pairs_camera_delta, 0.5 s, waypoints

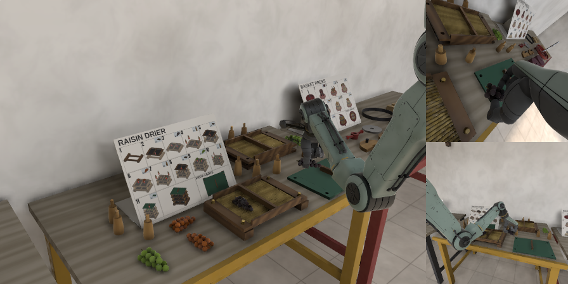R 347 87 1439, -1 96 28, 39 -26 89, 20, tips 22 28 129, 23 82 130, 8 52 82, -13 50 73. Base. Camera 782, 1 -91 -41

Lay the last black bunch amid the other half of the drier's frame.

position x=+0 y=+0 z=+1 rotation rx=-0.1 ry=+0.0 rz=-0.1 grip=-2 thumb thumb_x=+0 thumb_y=+1 thumb_z=-1 index index_x=+0 index_y=-3 index_z=-1 middle middle_x=+0 middle_y=+0 middle_z=+0 ring ring_x=+0 ring_y=+0 ring_z=+0 | base forward=-11 left=+0 turn_left=-0.2
